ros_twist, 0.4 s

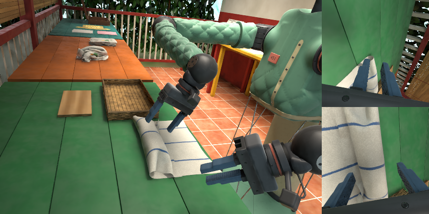R 770 201 881, 51 -3 -86, 86 5 51, 80. L 744 454 904, 72 -43 -54, 47 -28 84, 22. Camera 986 750 1226, -32 -84 -44, -95 31 11

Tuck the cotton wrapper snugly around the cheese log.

right_twist: {linear: {x: -0.002, y: 0.001, z: -0.012}, angular: {x: 0.10, y: 0.07, z: -0.15}}
right_gripper: {position: 0.080}
left_twist: {linear: {x: 0.000, y: 0.000, z: 0.000}, angular: {x: 0.00, y: 0.00, z: 0.00}}
left_gripper: {position: 0.022}
